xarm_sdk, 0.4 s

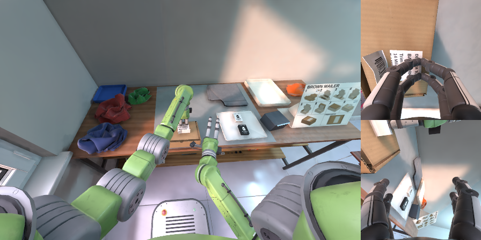R 453 -193 186, 92 -30 -24, 22 -8 97, 126, tips 18 -74 147, 18 74 147, -18 74 147, -18 -74 147. L 591 -58 85, 1 0 -100, 100 3 1, 0, tips 18 4 146, 18 -5 146, -18 -3 146, -18 6 146. Base. Head -4 52. Camera 104 -7 742, 62 -4 -79, -7 -100 0
right.set_servo_cartesian([453.0, -192.9, 185.8, 103.8, -0.4, 71.8])
right.set_gripper_position(850)
right.move_thumb(18.5, -74.0, 146.7)
right.move_index(18.4, 73.9, 146.7)
right.move_middle(-18.4, 73.9, 146.8)
right.move_ring(-18.4, -73.9, 146.7)
left.set_servo_cartesian([590.9, -58.3, 85.4, 179.7, -0.2, 91.7])
left.set_gripper_position(0)
left.move_thumb(18.3, 4.1, 146.0)
left.move_index(18.4, -5.3, 145.6)
left.move_middle(-18.4, -3.5, 145.5)
left.move_ring(-18.4, 6.1, 145.9)
base.move(0.0, 0.0, 0.0)
head.move(-4.1, 52.0)

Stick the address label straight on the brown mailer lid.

right.set_servo_cartesian([454.1, -193.0, 185.1, 103.9, -0.4, 71.8])
right.move_thumb(18.5, -73.7, 146.8)
right.move_index(18.4, 73.8, 146.8)
right.move_middle(-18.4, 73.8, 146.9)
right.move_ring(-18.4, -73.8, 146.8)
left.set_servo_cartesian([600.3, -56.3, 78.1, 179.9, -0.2, 91.7])
left.move_thumb(18.3, -17.7, 133.0)
left.move_index(18.4, 25.7, 126.8)
left.move_middle(-18.4, 26.3, 126.5)
left.move_ring(-18.4, -23.8, 126.9)
